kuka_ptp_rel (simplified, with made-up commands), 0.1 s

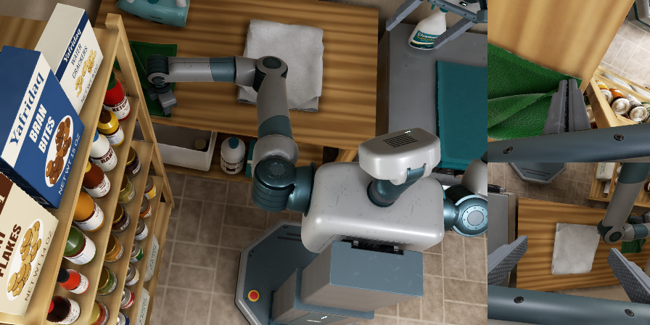R joints 126 26 -68 94 -49 103 -94, 439 -44 1455, 0 31 -95, 0 95 31, 128. L joints 70 1 89 103 110 96 -159, 431 613 885, 0 0 -100, -83 -55 0, 2. Torso joints 755. Camera -327 325 2403, 37 0 -93, 12 -99 5

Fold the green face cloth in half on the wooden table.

L: PTP_REL {A1 -0.01, A2 0.11, A3 0.02, A4 -0.17, A5 -0.05, A6 0.00, A7 0.12}
L: GRIP(39.9)
